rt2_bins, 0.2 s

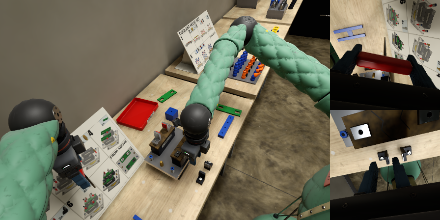R 537 76 130, 0 0 -100, -1 -100 0, 28. L 755 349 280, 0 0 -100, 91 -42 0, 83. Base. Camera 376 408 738, 45 -56 -70, -83 -54 -11

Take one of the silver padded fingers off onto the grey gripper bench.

0 155 128 153 128 128 128 190 128 128 128 128 128 128 116 128 128 128
